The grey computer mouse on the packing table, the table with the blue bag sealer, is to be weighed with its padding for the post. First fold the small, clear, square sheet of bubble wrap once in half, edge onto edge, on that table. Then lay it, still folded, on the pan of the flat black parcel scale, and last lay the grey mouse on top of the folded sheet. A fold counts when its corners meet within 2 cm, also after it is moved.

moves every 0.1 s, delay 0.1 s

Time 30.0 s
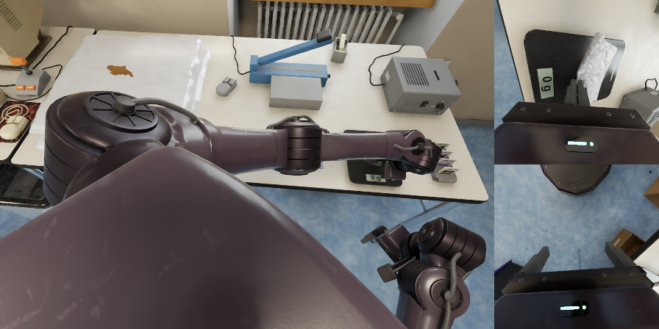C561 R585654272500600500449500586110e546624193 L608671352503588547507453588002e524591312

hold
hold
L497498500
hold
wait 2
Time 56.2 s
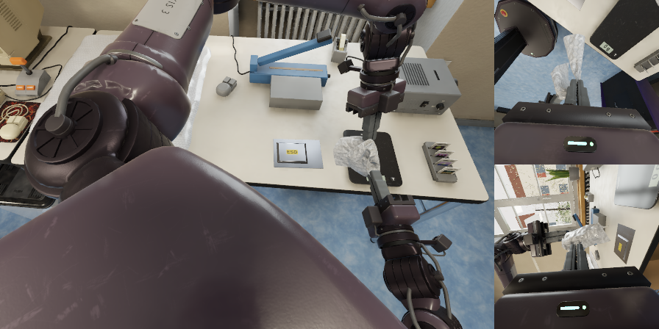C561 R574617314498517599501599483002e610581182 L575616335518591462590500543002e488538352

R500480500482496500500
R501481501482496499500
R501481502482496499500
R501482503481496499500
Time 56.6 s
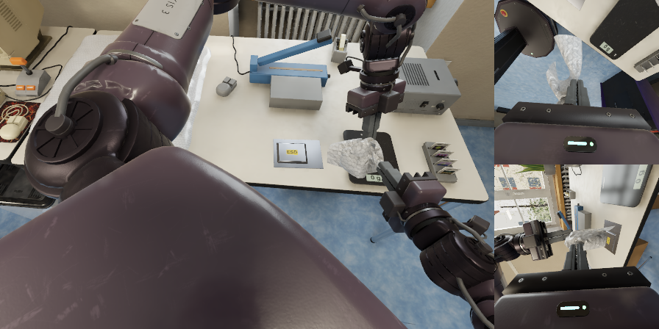C561 R575609315493542590504591458002e616568186 L575616335518591462590500543002e488538352

R501484504482496498500
R501486504484496498500
R501489503486497499500
R501492502489498499500
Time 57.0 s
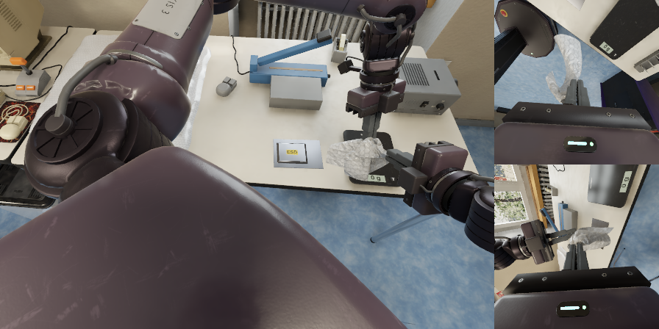C561 R576601317490563577509577437002e618556198 L575616335518591462590500543002e488538352

R501494501493498499500
R500496500496499500500
hold
hold
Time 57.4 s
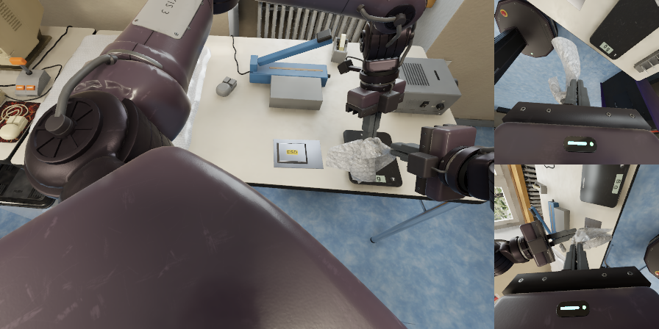C561 R576599318489571570511571430002e618553203 L575616335518591462590500543002e488538352

hold
hold
hold
hold
L499499499500500500529
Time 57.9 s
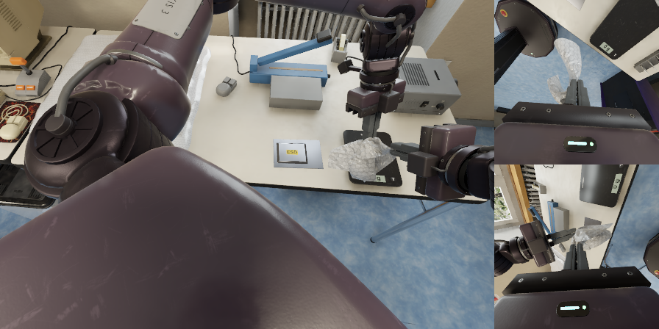C561 R576599318489570570511571430002e618553203 L575616335518591462590500543002e488538352

hold
hold
hold
hold
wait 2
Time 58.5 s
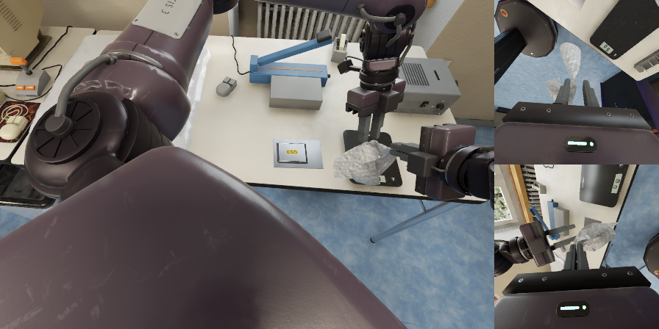C561 R576599318489570570511571430002e618553203 L575616335518591462590500543031e488538352

hold
L499497503
L498490513
L494485524
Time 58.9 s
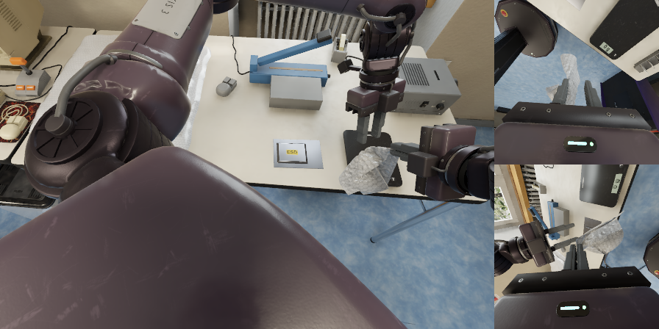C561 R576599318489570570511571430002e618553203 L575615337518591462590500543031e488537352

L487483533
L478485539
L472489540e490485499
L470493536e492484498
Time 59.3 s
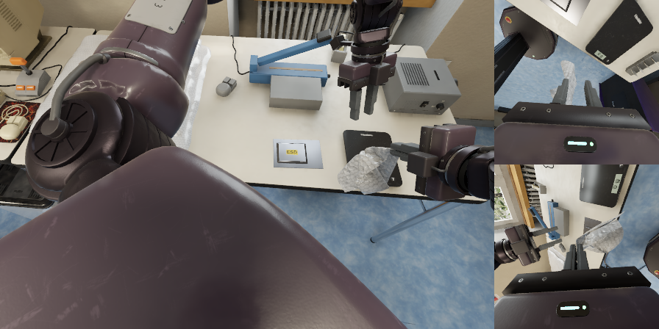C561 R576599318489570570511571430002e618553203 L567609353519591462590500543031e483532352

L474494530
L479495524
L485496518
L490498510
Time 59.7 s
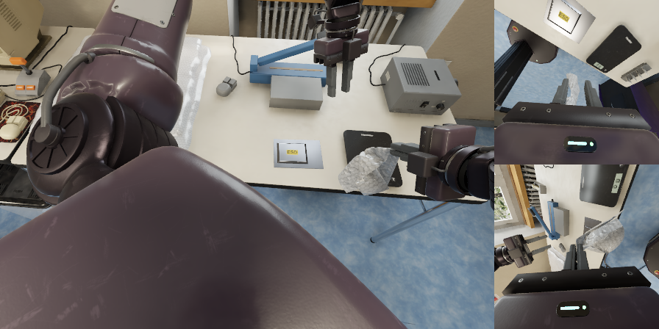C561 R576599318489571570511571430002e618553203 L557607366519591462590500543031e480529351

L496499503
L498499499
hold
hold
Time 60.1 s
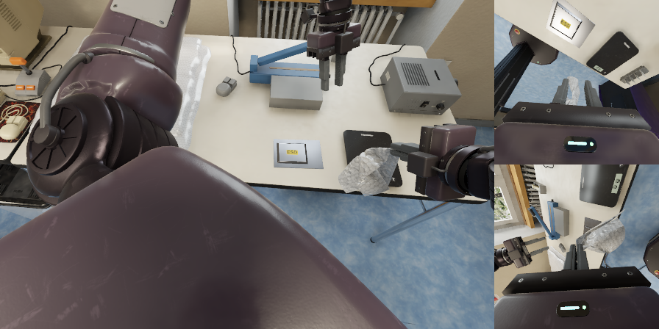C561 R576599318489571570511571430002e618553203 L555606368518591462590500543031e480529351

hold
L498501496499502497510
L497502492497505494500
L494504489495508491500
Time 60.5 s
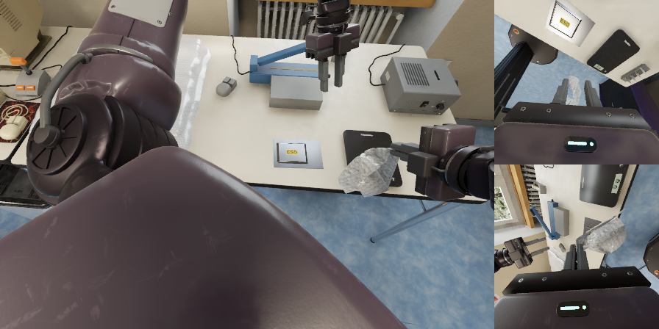C561 R576599318489570570511571430002e618553203 L554607366521589459592497540031e477530352

L493505487493510488500
L492505486492511487500
L492504486493511487500
L492505485494509487500
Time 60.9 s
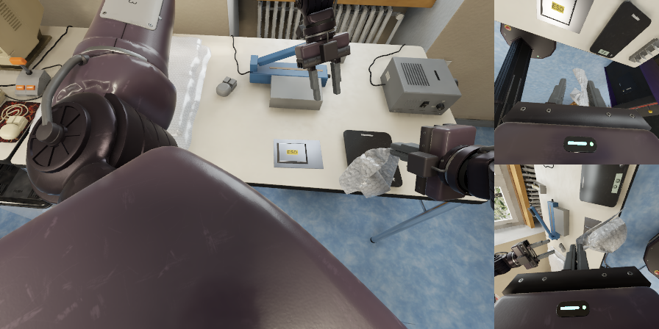C561 R576599318489571570511571430002e618553203 L551610361529579446595482525041e470535353

L493505485494507486500
L493505485494506484500
L493505485494505483500
L493505485494504484500
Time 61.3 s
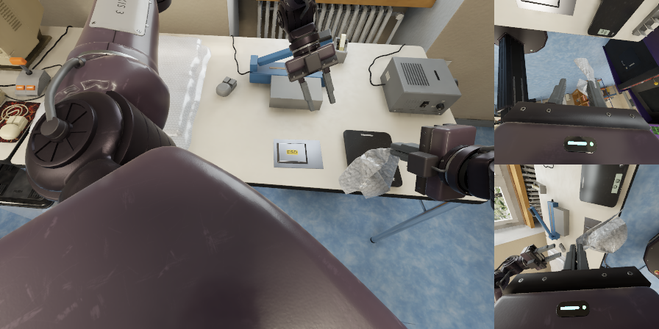C561 R576599318489571570511571430002e618553203 L549612355541565436590462519041e459542353

L493505485494503484500
L494505485496500483500
L494506485497498482500
L493505485498496482500
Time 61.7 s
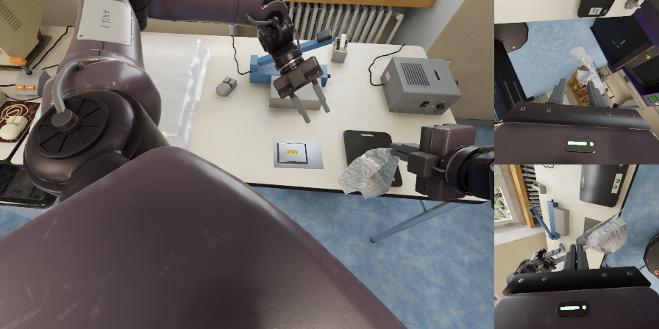C561 R576599318489571570511571430002e618553203 L546615349555549432578440520041e446549351

L494505485498495483500
L495506485500495483500
L495507485501493484500
L496507486502492485500
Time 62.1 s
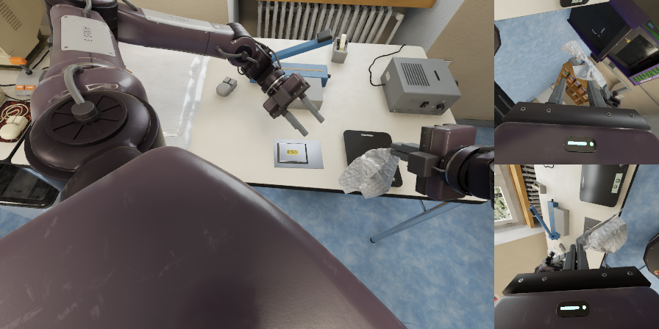C561 R577599318489571570511571430002e619553203 L544618343571532437558423526041e435553345

L496506486504491485500
L496506485505490485500
L496507485505490486500
L496507485507489487500
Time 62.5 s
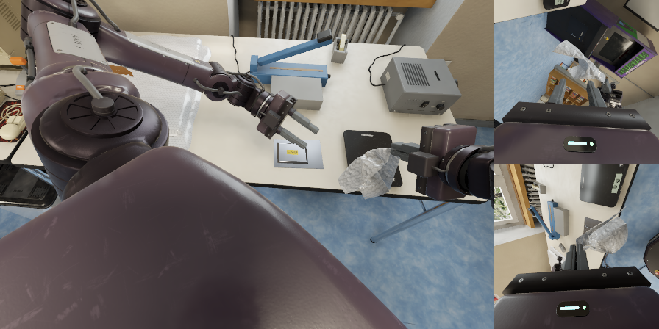C561 R577599318489571570511571430002e619553203 L542622337585519450536411527041e429554342

L497507486508488488500
L497508485509489489500
L497508485509489489500
L497507485510488490500
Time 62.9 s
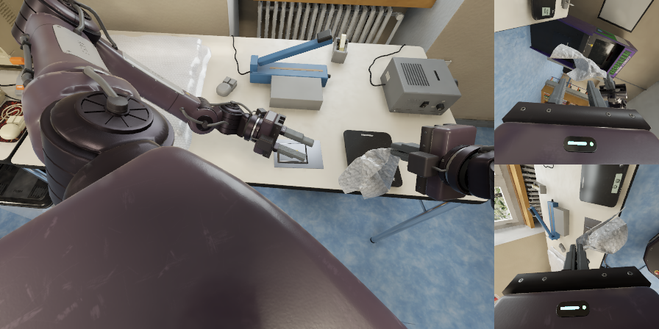C561 R577599318489571570511571430002e619553203 L541626331594509468515403519041e428557341

L497508484511489492500
L497507486510490493500
L497506488509492494500e513514505
L498504490507494495500
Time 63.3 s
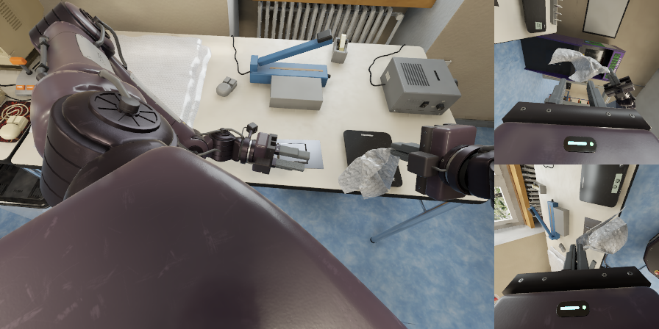C561 R577599318489571570511571430002e619553203 L539629325599502484503400504041e432562343

L499502493505496497500
L499502496502498499500
hold
hold
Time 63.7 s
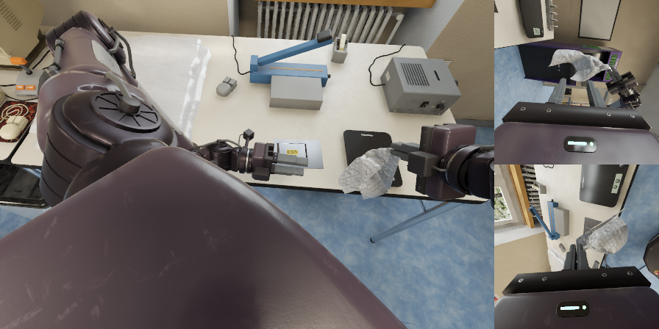C561 R577599318489571570511571430002e619553203 L539630323599500488500400500041e434564343

hold
Le498502498
L500499498e495503496
Le494504495
Le493503495
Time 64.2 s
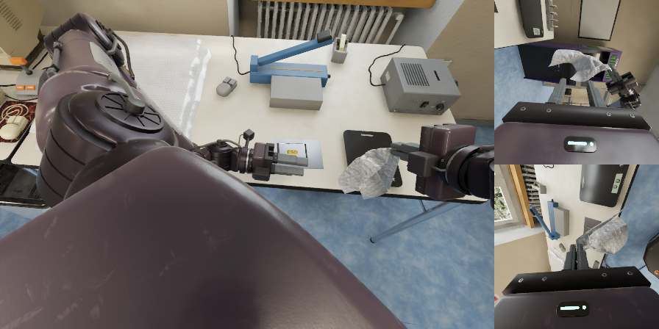C561 R577599318489571570511571430002e619553203 L539630323599500488500400500041e432565342

hold
Le494503495
hold
Le495504495
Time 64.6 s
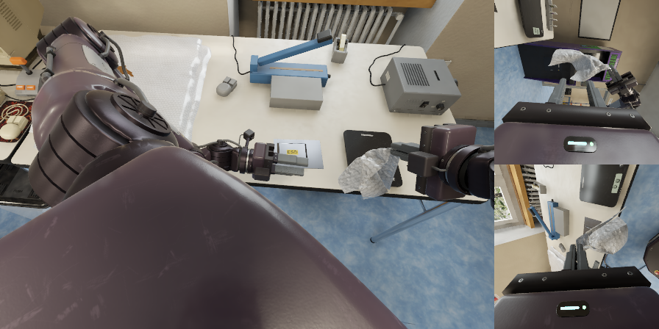C561 R577599318489571570511571430002e619553203 L539630323599500488500400500041e429566340

hold
Le494503495
hold
Le494504494
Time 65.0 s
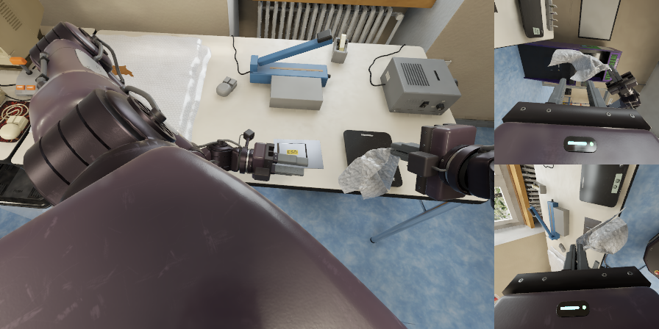C561 R577599318489571570511571430002e619553203 L539630323599500488500400500041e427567338

hold
Le494505493
hold
Le494505493
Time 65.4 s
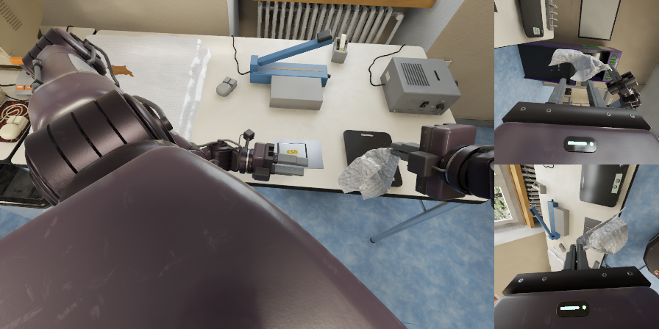C561 R577599318489571570511571430002e619553203 L539630323599500488500400501041e424568335

L502499498498501498500
L502502495494502497500
L505503493491503495500
L507505490487504493500e502529487
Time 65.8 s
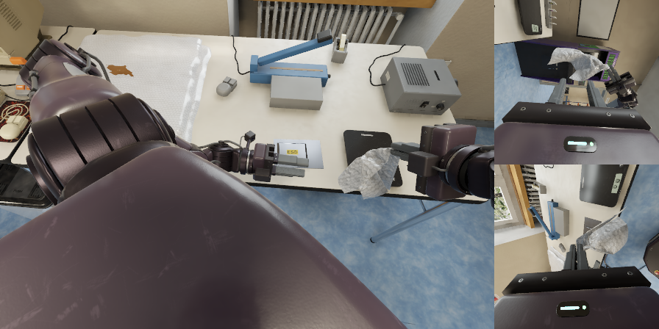C561 R577599318489571570511571430002e619553203 L540631322599496486497400507041e423574333

L508505490485504492500
L507505489485505492500
L507505490485505493500
L507505490485505493500
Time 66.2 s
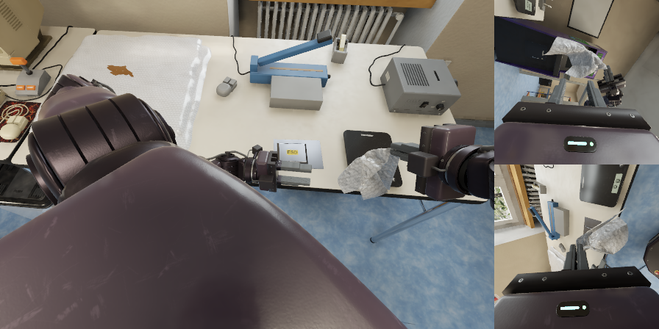C561 R577600318489571570511571430002e619553203 L544634318596480481486406530041e426588326

L507505490485505492500
L507506490485505492500
L507506490485505492500
L507505491485505493500
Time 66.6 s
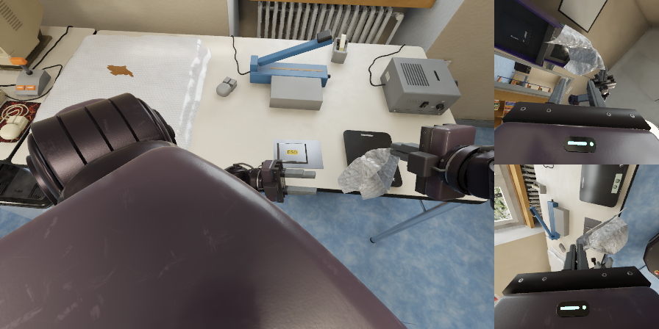C561 R577600318489571570511571430002e619553203 L547637314591463481478418552041e431601317

L507505491484505493500
L506506491484505492500
L506506490485505492500
L506505491485504493500
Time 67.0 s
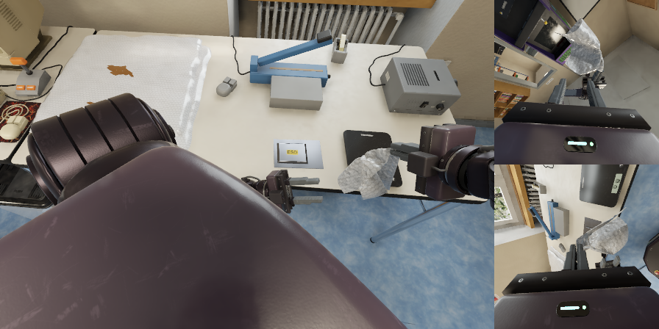C561 R577600318489571570511571430002e618553203 L550639311584448485474436572041e439612305

L507505492485504493500
L507505492485505492500
L508504493485505492500
L509503494485505492500
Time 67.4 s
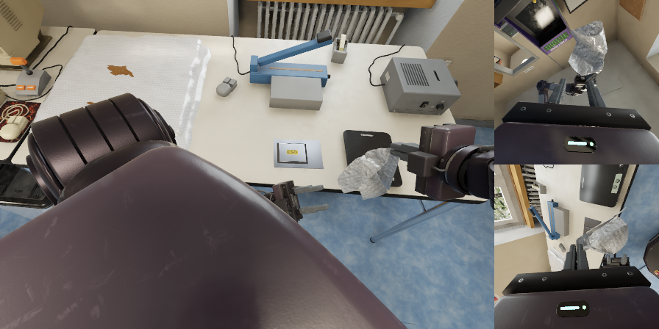C561 R577600318489570570511571430002e618553203 L553642308576435493473458587041e448619293

L510501495485505492500
L511501495485505493500
L512500494485505493500
L513499495485505492500
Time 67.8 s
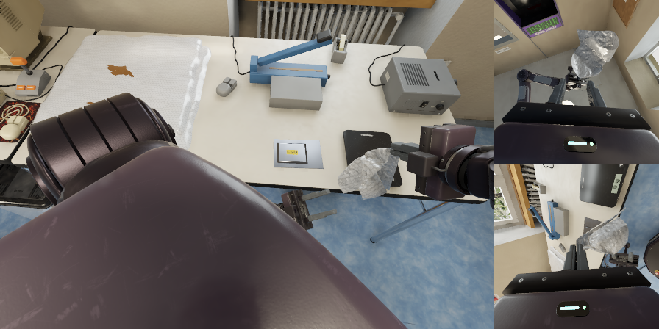C561 R577600318489570570511571430002e618553203 L558643306567426503477483596041e459623283

L515498496485505492500
L515497496484505493500
L513497497486504493500
L511497498488503494500
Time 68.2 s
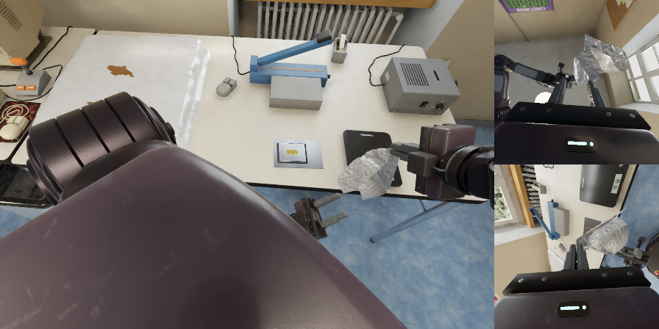C561 R577600318489570570511571430002e618553204 L564642304558421517484509598041e471624276

L509497498490503495500
L506498498493503497500
L503499499496502498500
hold
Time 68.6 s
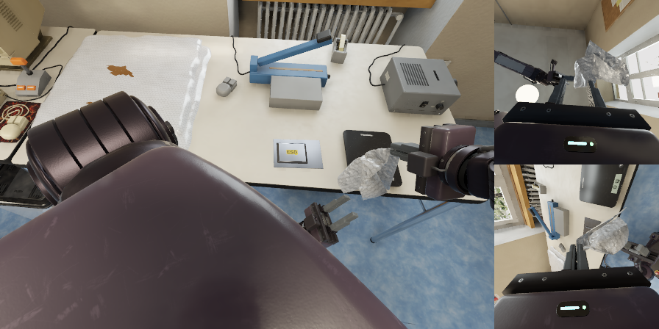C561 R577600318489570570511571430002e618553204 L568642303554420525489523597041e475623273

L500499500
hold
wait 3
L498500501
hold
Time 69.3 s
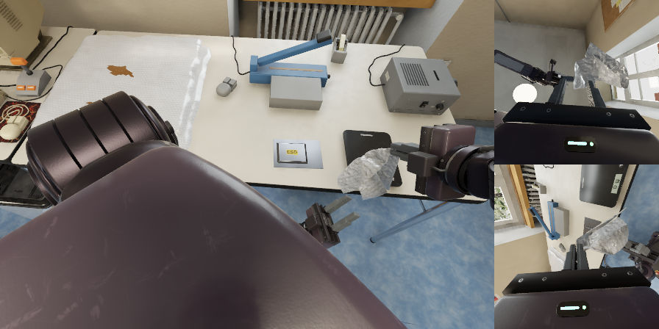C561 R577600318489570570511571430002e618553204 L569642303554420525490524597041e476623273

hold
L499498500500500500490
L503492501
L507485502
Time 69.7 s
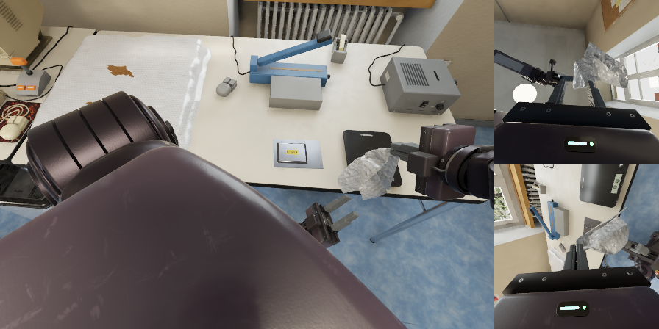C561 R577600318489570570511571430002e618553204 L569641304554420526490524597040e475623273

L509481503
L509481504
L507484503
L505488502
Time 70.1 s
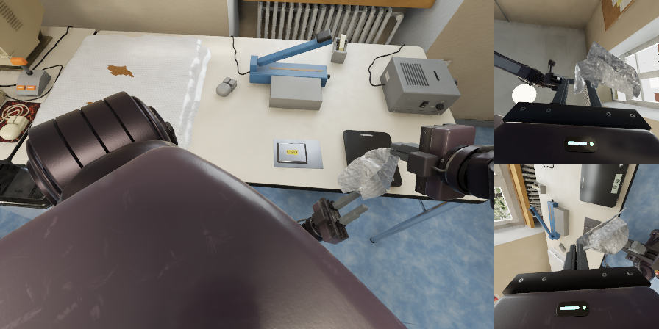C561 R577600318489570570511571430002e618553204 L573634305554420525490524597031e474624273

L502493501
hold
hold
L499499500500500500470
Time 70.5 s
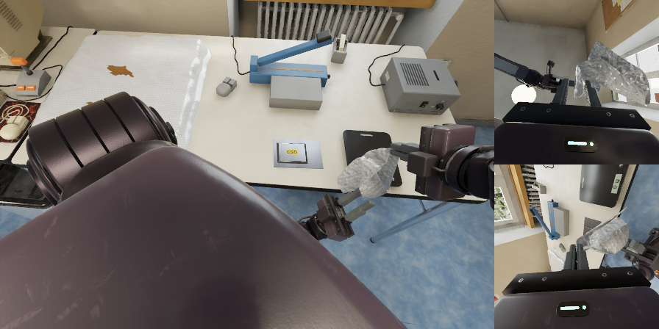C561 R577600318489570570511571430002e618553204 L574631306554420526490524597031e473624273

hold
hold
hold
hold
hold
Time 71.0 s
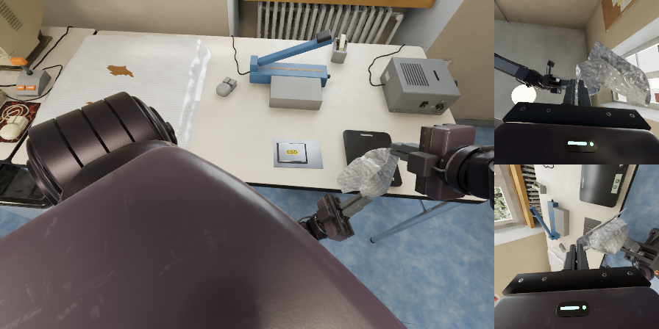C561 R577600318489570570511571430002e618553204 L574631306554420526490524597002e473624273

hold
hold
hold
hold
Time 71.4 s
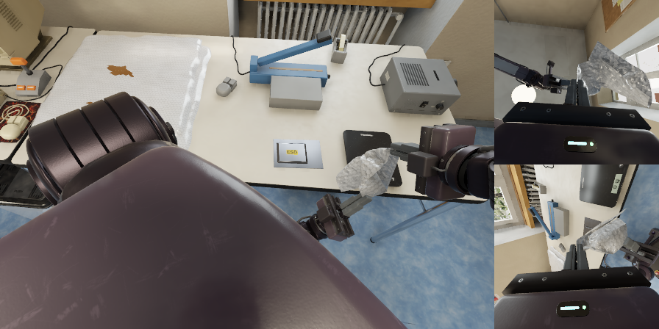C561 R577600318489570570511571430002e618553204 L574631306554420526490524597002e473624273

R498502500501499500500 L495502500502498503500
R498504500502498501500 L490504500504496507500
R498506499502498503500 L486507500506495510500
R498507499503497503500 L483508500508494513500
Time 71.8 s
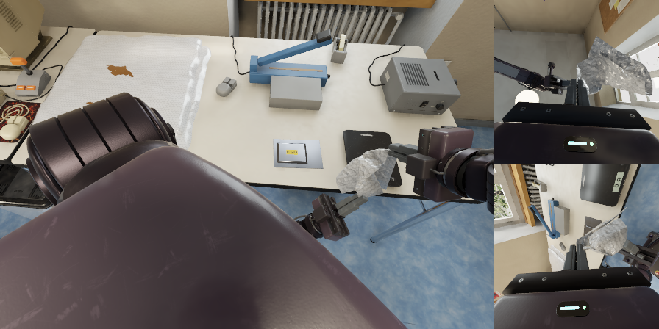C561 R576601318486569571511573432002e618556202 L571633306560424524483517597002e466624274

R498508500503496503500 L482509501508494514500
R498508500503497503500 L482509501508493514500
R498508500504497504500 L482508502508493514500
R498507500504496504500 L482506502508494514500
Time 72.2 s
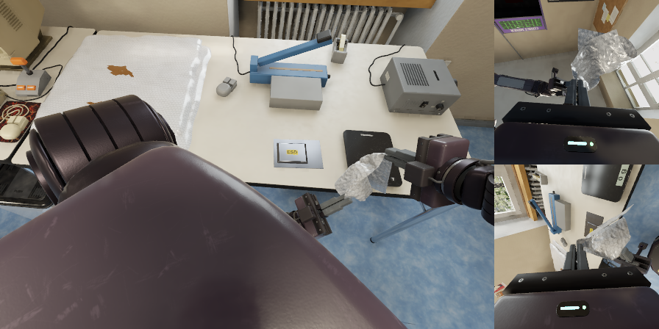C561 R576605318478564574510577437002e618560197 L563637307574436522471500596002e451621277

R498507500503496503500 L483505502508493514500
R498508500503497503500 L483504503508493513500
R498508500504497503500 L482504503508494513500
R498508499504497503500 L483503503508494514500
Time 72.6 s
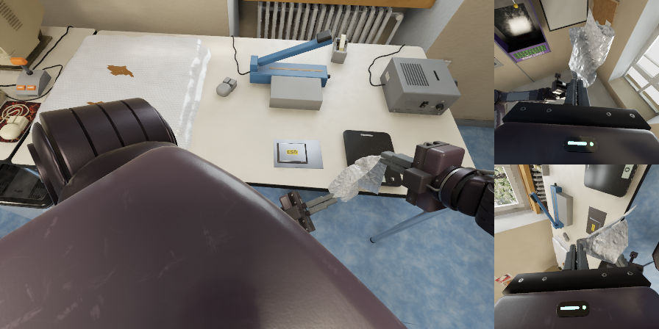C561 R575609319471559576510580441002e618564194 L556639308584451523464481591002e437616280

R499508499503497503500 L484501504508493514500e475486512
R498508499503497504500 L484500504508493514500
R498508500504497504500e499504498 L485500504508493514500
R498508500504496503500e499504498 L485499505509493513500
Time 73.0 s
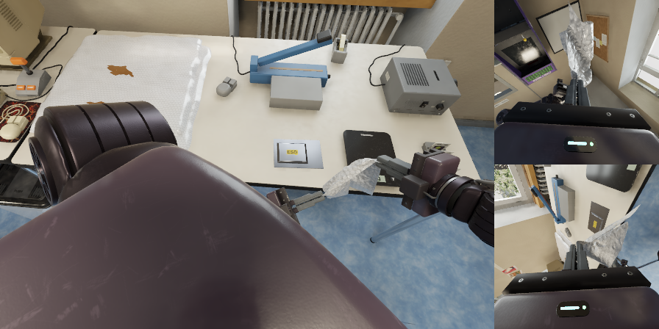C561 R575613319464553577508584446002e617566192 L549640310590468528461462584002e426609285

R499507500503496503500 L485498505508493513500
R498507500503497503500 L487497505508493514500
R498508499504497503500 L487496505508494514500
R498508499504497503500 L487496506508494514500
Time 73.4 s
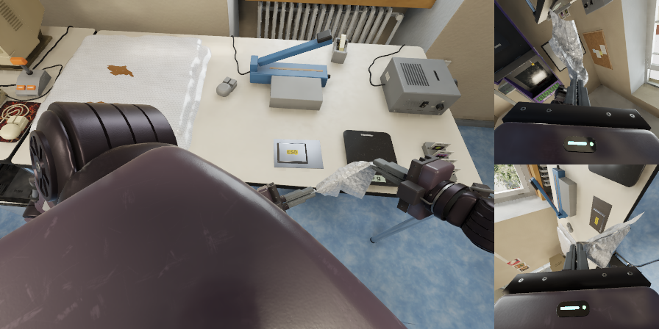C561 R575617319458547577506587451002e616570192 L543639312593484534463443574002e417601289

R499508499503497504500 L488496505508493514500
R498507500503496504500 L489495505509493513500
R498508499504496503500 L490495506508493513500
R499508499504497503500 L490494506508493514500
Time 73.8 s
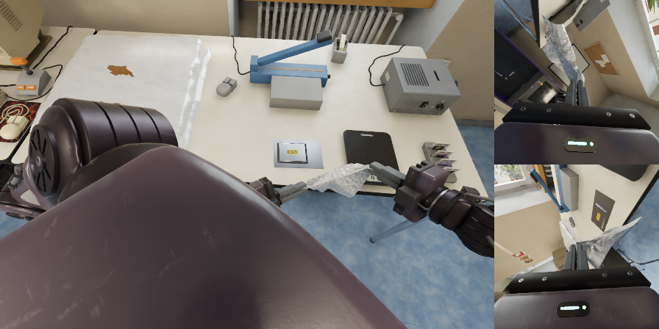C561 R574620319451541577504589455002e615573192 L538637315591499542470428562002e412595290

R499508499503497503500 L491493506508493514500
R498507500503497503500 L491493506508493514500
R498508500503497504500 L492493506508493514500
R498508499504497504500 L493493506508494514500
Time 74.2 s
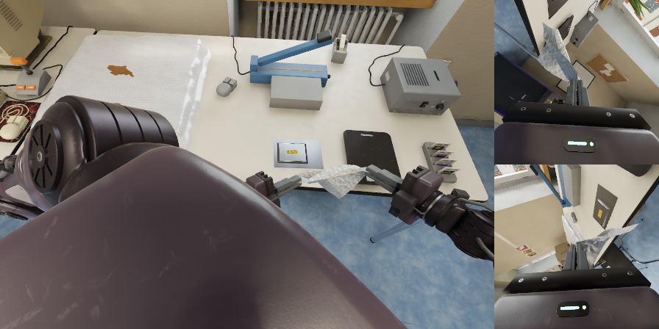C561 R574624319445534576501591460002e614576193 L535634318584513552482415550002e409591290

R499507499504497503500 L494492506508494514500
R499508499503497503500 L495492506508493513500
R499507499503497503500 L496492505508494512500
R498505499502497502500 L497493504506495510500
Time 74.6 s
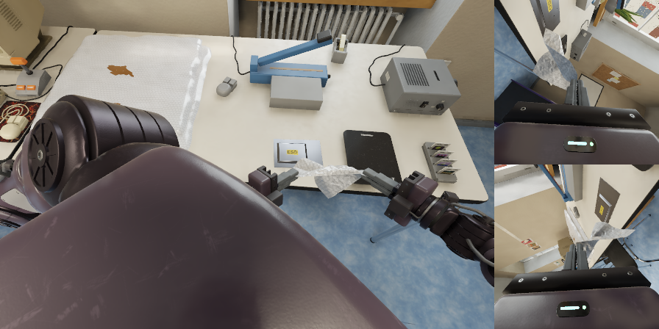C561 R573628319440528575498593464002e613579195 L533631321575523562496408539002e410592286

R499504500502498502500 L497495504505496507500
R499502500 L498497502503497505500
L498498501502499503500
R499499499 L499499499501500501500
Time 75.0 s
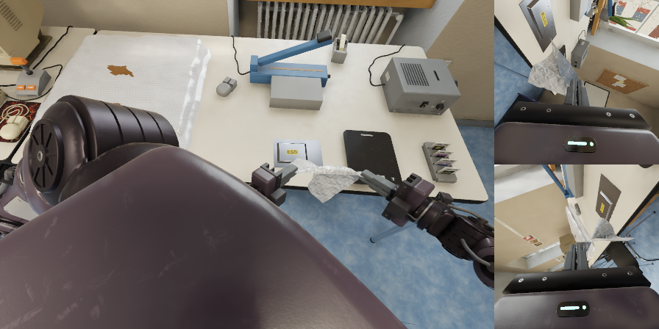C561 R573629319438525574497594466002e612580196 L532629322570526566503406534002e411594283

hold
hold
hold
R500499499500499500500 L499499500
